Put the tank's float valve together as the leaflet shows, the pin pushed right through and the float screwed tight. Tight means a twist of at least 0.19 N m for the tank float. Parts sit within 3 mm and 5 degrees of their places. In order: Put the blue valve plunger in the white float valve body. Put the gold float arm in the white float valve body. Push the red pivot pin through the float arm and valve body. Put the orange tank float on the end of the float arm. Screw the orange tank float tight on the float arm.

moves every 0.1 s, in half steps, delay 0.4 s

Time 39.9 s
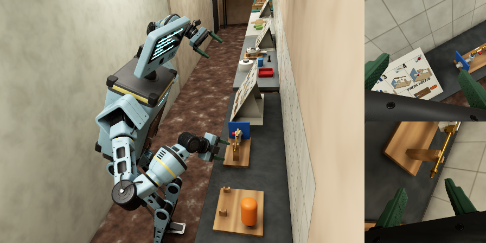C530 R524691493565566538546426549063e426682438 L529612615572556459432542440110e446594699

R518484398480502531506
R518486400480502531500
R518490400479502529503
R518494402479502529500
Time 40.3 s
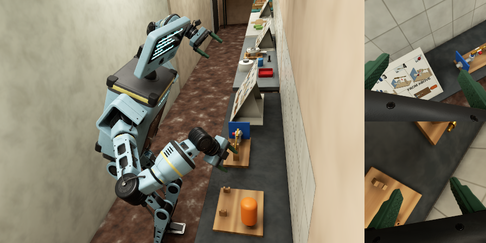C530 R527687470547584528562446558077e436674437 L530612615572556459432542440110e446594699

R519500407481502528500e555450514
R518506409482500525500e548440513
R515510408481502524500e553448519
R514510420482502521500
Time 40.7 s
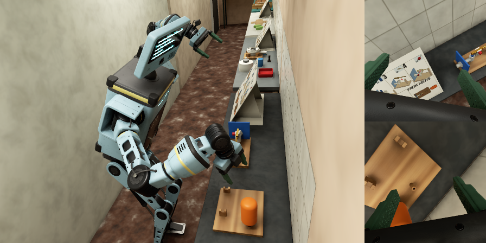C530 R530684448526595515572470563086e449666440 L530612615572556459432542440110e446594699

R513510439485500519500
R508506464489500510500
hold
hold
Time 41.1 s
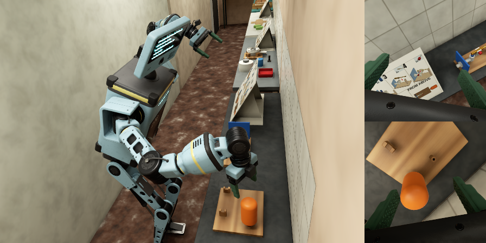C530 R533685429507600504576492565086e460655444 L529612615572556459433542440110e446594699

hold
hold
hold
hold
